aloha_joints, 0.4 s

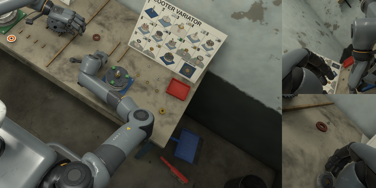R joints 69 28 -91 90 32 -60 88, 593 72 18, 0 1 -100, 98 18 0, 54, tips 17 11 123, 27 82 125, 6 82 124, -13 41 65. L joints 38 69 -33 93 137 -53 -68, 599 190 186, 16 -51 -84, -25 81 -54, 31, tips 17 -23 123, 26 -70 124, 6 -71 125, -15 -71 121. Torso joints 666. Base. Camera 103 -277 1106, 41 7 -91, 52 -84 17
[0.661, 1.204, -0.581, 1.621, 2.390, -0.927, -1.181, 0.32, 0.017, -0.023, 0.123, 0.026, -0.070, 0.124, 0.006, -0.071, 0.125, -0.015, -0.071, 0.121, 1.211, 0.490, -1.595, 1.572, 0.563, -1.044, 1.531, 0.56, 0.017, 0.011, 0.123, 0.027, 0.082, 0.125, 0.006, 0.082, 0.124, -0.013, 0.041, 0.065, 0.666, 0.000, 0.000, 0.000]

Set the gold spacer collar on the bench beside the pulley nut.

[0.661, 1.205, -0.581, 1.621, 2.390, -0.927, -1.181, 0.32, 0.017, -0.023, 0.124, 0.026, -0.070, 0.124, 0.006, -0.070, 0.125, -0.015, -0.071, 0.121, 1.223, 0.503, -1.582, 1.595, 0.579, -1.061, 1.522, 0.56, 0.016, 0.011, 0.123, 0.027, 0.082, 0.125, 0.006, 0.082, 0.124, -0.013, 0.040, 0.066, 0.666, 0.000, 0.000, 0.000]
